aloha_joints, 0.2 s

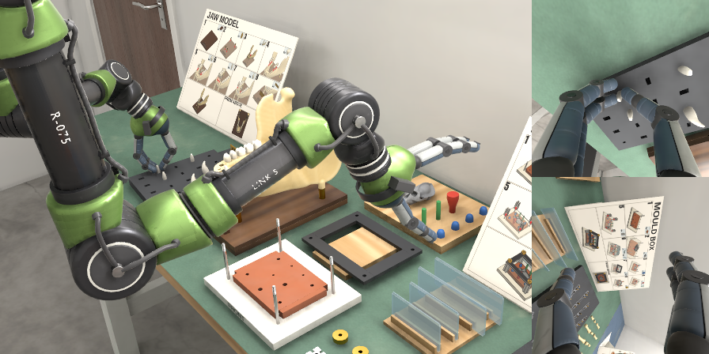R joints 12 -2 115 -3 -91 -5, 586 -334 261, 86 -18 -48, 49 -1 87, 126, tips 0 -75 146, 12 74 147, -12 74 147. L joints 41 9 74 40 -75 96, 464 459 38, 0 0 -100, 81 -58 0, 4, tips 0 9 144, 12 -13 146, -12 -10 145. Torso joints 827. Base. Camera -93 -938 809, 45 74 -49, 82 -57 -10
[0.710, 0.149, 1.291, 0.700, -1.312, 1.670, 0.03, 0.000, 0.009, 0.144, 0.012, -0.013, 0.146, -0.012, -0.010, 0.145, 0.212, -0.035, 2.004, -0.055, -1.595, -0.080, 1.00, 0.000, -0.075, 0.146, 0.012, 0.074, 0.147, -0.012, 0.074, 0.147, 0.827, 0.000, 0.000, 0.000]

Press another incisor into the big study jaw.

[0.710, 0.149, 1.290, 0.700, -1.312, 1.670, 0.00, 0.000, 0.003, 0.141, 0.012, -0.013, 0.147, -0.012, -0.005, 0.143, 0.212, -0.035, 2.004, -0.055, -1.595, -0.080, 1.00, 0.000, -0.075, 0.146, 0.012, 0.074, 0.147, -0.012, 0.074, 0.147, 0.827, 0.000, 0.000, 0.000]
